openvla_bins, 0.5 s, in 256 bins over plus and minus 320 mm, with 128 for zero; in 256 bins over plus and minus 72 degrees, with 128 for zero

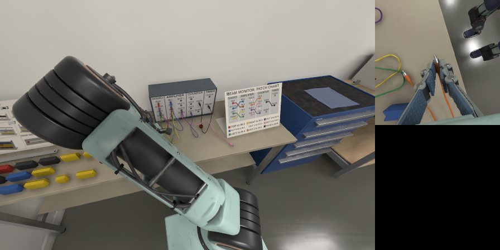R -99 142 728, 35 61 72, 18 70 -69, 10. Base. Head -14 46. Camera 706, 0 -70 -72

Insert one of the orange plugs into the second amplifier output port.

130 73 115 122 107 123 11 128 128 128 128 128
